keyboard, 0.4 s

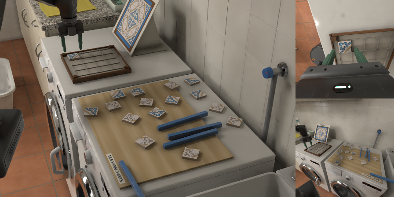R -351 858 1788, 0 100 0, 93 0 36, 62. Base. Camera 928, -1 54 84, 100 1 0

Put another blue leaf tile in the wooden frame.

> a40 r58 w13
